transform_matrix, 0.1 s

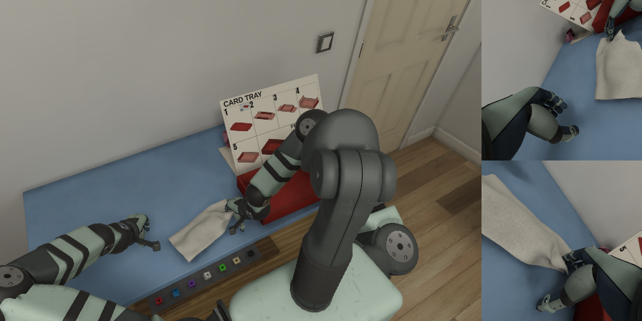R 467 -68 16, 4 0 -100, 100 8 4, 79, tips 13 -4 104, 18 87 105, 4 87 105, -11 83 103. L 487 217 98, 7 -3 -100, -90 43 -7, 35, tips 13 -16 104, 17 -63 105, 3 -64 105, -10 -64 102. Base. Camera -85 207 911, 62 -33 -71, -47 -88 0
right matrix: -0.081 0.996 0.040 0.467 0.997 0.081 0.002 -0.068 -0.002 0.040 -0.999 0.016; gripper: 0.079; thumb: 0.013 -0.004 0.104; index: 0.018 0.087 0.105; middle: 0.004 0.087 0.105; ring: -0.011 0.083 0.103
left matrix: -0.431 -0.900 0.067 0.487 -0.902 0.430 -0.027 0.217 -0.005 -0.072 -0.997 0.098; gripper: 0.035; thumb: 0.013 -0.016 0.104; index: 0.017 -0.063 0.105; middle: 0.003 -0.064 0.105; ring: -0.010 -0.064 0.102
base: 0.000 0.000 0.000

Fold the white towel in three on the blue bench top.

right matrix: -0.081 0.996 0.037 0.466 0.997 0.081 0.001 -0.066 -0.002 0.037 -0.999 0.036; gripper: 0.077; index: 0.018 0.084 0.106; middle: 0.004 0.085 0.106; ring: -0.011 0.083 0.102
left matrix: -0.431 -0.900 0.067 0.488 -0.902 0.430 -0.027 0.217 -0.005 -0.072 -0.997 0.098; thumb: 0.013 -0.015 0.105
